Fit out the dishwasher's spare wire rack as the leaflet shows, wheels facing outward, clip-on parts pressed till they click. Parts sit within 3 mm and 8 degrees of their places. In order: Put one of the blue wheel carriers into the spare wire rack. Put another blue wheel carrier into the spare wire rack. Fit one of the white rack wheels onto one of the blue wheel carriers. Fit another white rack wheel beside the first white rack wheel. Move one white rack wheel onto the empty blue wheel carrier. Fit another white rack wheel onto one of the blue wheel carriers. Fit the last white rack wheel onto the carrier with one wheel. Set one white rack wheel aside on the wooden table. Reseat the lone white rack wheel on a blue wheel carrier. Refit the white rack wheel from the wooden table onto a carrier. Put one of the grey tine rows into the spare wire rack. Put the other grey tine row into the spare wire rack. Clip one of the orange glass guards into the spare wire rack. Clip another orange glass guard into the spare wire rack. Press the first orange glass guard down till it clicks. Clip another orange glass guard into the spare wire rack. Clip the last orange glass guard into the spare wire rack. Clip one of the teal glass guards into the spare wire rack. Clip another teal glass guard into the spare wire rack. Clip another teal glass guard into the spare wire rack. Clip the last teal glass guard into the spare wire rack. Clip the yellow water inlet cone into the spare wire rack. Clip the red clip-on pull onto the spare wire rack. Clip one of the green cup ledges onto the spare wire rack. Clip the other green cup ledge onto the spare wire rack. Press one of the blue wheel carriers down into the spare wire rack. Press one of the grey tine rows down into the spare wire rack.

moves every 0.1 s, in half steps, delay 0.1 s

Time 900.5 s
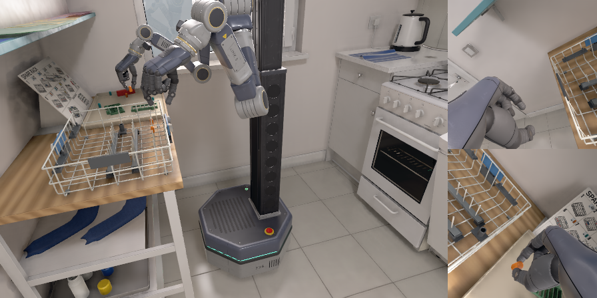C530 R394586543500600501415500447001t515535624i516559625m507544566r490541559l478540554e470584581 L457559415483599496586517548017t515476624i515431625m506457575r490459566l479460559e519578453

R547498416500482500500
R547498416498482499500
R550500415498484499500
R550500415500484500500
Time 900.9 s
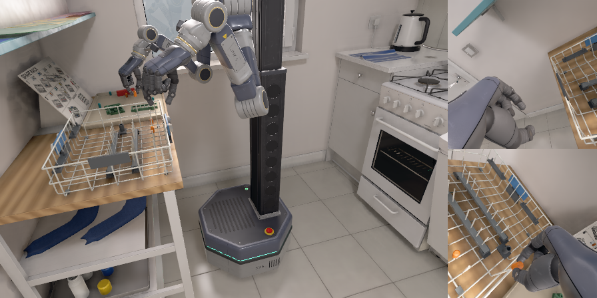C530 R405586524500600501423500436001t515535624i516558625m507544566r490541559l478540554e469584579 L457559415483599496586517548017t515476624i515431625m506457575r490459566l479460559e519578453

R550500415500482500500
R547498416497482501500
R545500415497484501500
R541500415498486499500
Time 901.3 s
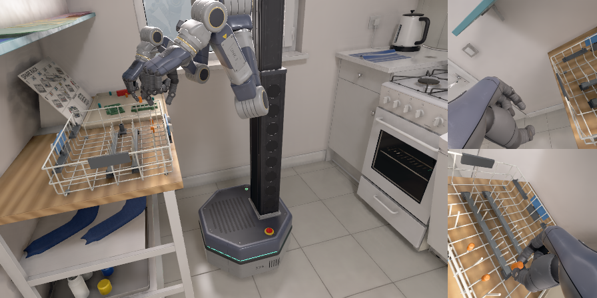C530 R415586505500600501432500427001t515535624i516558625m507544566r490541559l478540554e466583575 L457559415483599496586517548017t515476624i515431625m506457575r490459566l479460559e519578453

R539500414498488499500
R537500414498490499500
R537500414500490500500
R537500414500490500500
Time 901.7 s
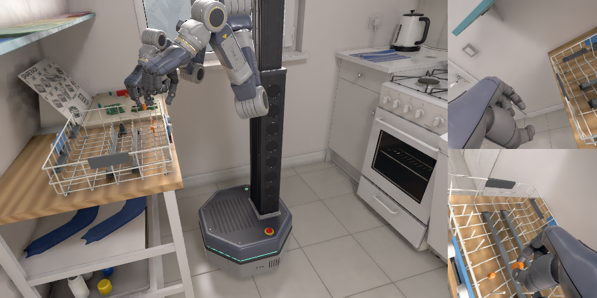C530 R423587486500600500439500421001t515535624i516558625m507544566r490541559l478540554e461580566 L457559415483599496586517548017t515476624i515431625m506457575r490459566l479460559e519578453

R538500412497490501500
R538496412497488501500t502506498r500501499l500500499
R535502417498490499500
R522536450498494499500
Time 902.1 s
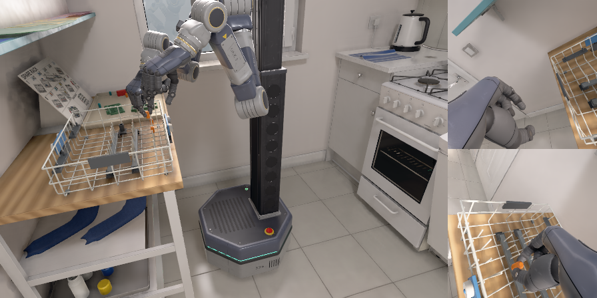C530 R431587466500600501446501416001t516535624i516558625m507544566r490541559l478540554e456574555 L457559415483599496586517548017t515476624i515431625m506457575r490459566l479460559e519578453

R507572486
R498576504
R497556505
R500540504t500504499i500496499
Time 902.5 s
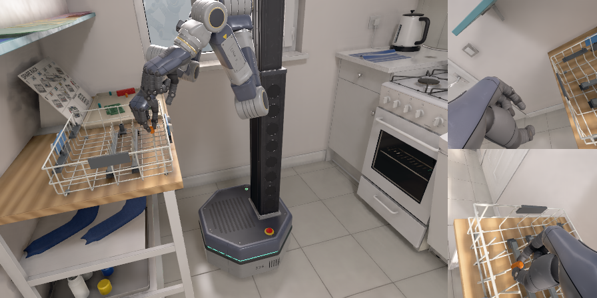C530 R434599459500600501448501415001t516536624i516559625m507544566r490542559l478540553e458574554 L457559415483599496586517548017t515476624i515431625m506457575r490459566l479460559e519578453

R500530504t500503499m500500501r500500501l501500501
R501514503
hold
Rm500500501r500499501l500500501
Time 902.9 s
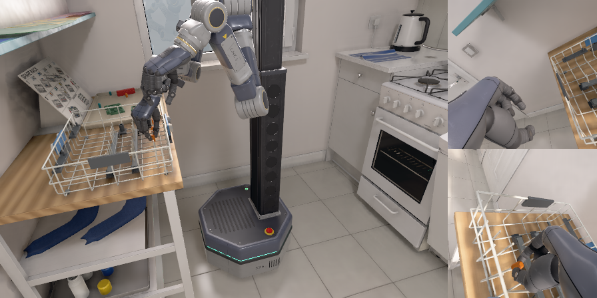C530 R434605459500600500448500415001t516535624i516559626m507544567r490542559l479540554e459576556 L457559415483599496586517548017t515476624i515431625m506457575r490459566l479460559e519578453

hold
hold
hold
R501500503
hold
R500498504
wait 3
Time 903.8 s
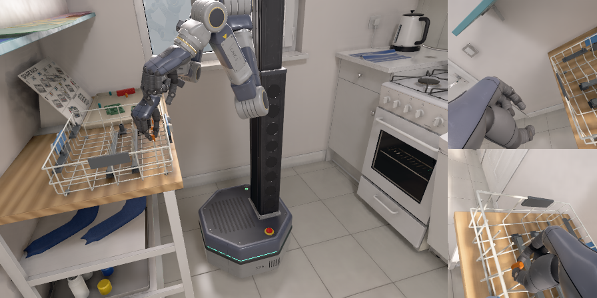C530 R433605459500600500448500415001t516535624i516559626m507544568r490541560l479540555e459576556 L457559415483599496586517548017t515476624i515431625m506457575r490459566l479460559e519578453

R504502502
R504504502
R502506501
R501508503
R503508504
